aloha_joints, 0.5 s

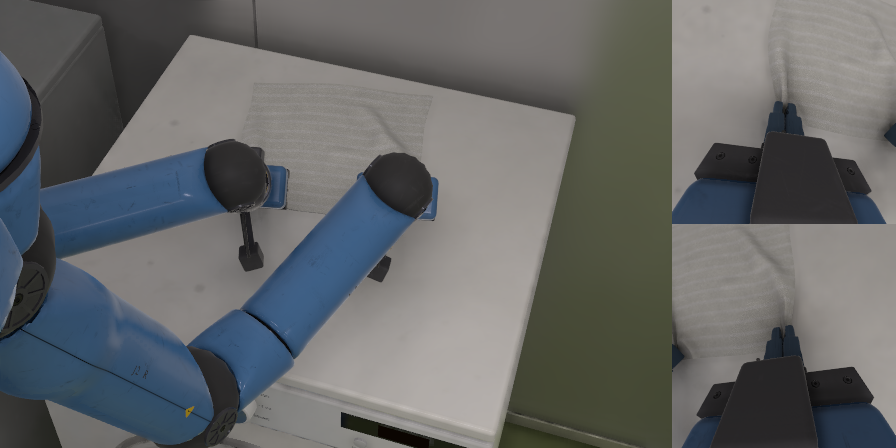R joints 22 18 85 23 -70 -36, 650 -357 870, 62 14 -77, 22 -97 0, 6. L joints -48 41 46 -37 -70 68, 612 -182 870, 63 15 -77, 23 -97 0, 6. Torso joints 677. Camera -246 -562 1820, 65 21 -73, 31 -95 1
[-0.832, 0.719, 0.806, -0.642, -1.214, 1.193, 0.07, 0.383, 0.312, 1.483, 0.401, -1.222, -0.633, 0.07, 0.677]

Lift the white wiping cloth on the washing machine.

[-0.839, 0.663, 0.951, -0.580, -1.309, 1.134, 0.05, 0.380, 0.292, 1.562, 0.363, -1.318, -0.597, 0.05, 0.677]
